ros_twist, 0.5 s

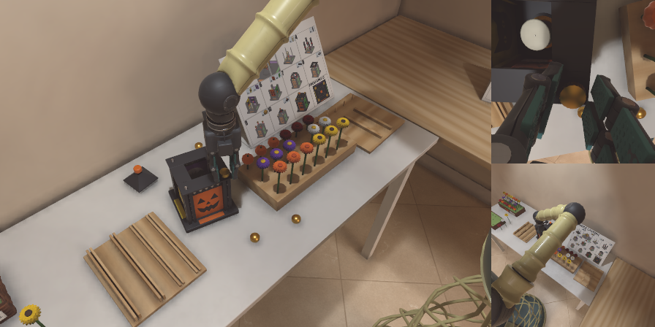R 728 11 173, 0 0 -100, -69 -72 0, 33. Base. Camera 311 510 878, 40 -56 -73, -82 -57 0

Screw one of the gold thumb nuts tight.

twist: {linear: {x: -0.001, y: 0.001, z: 0.001}, angular: {x: -0.01, y: 0.01, z: 1.90}}
gripper: {position: 0.033}
cmd_vel: {linear: {x: 0.000, y: 0.000}, angular: {z: 0.000}}
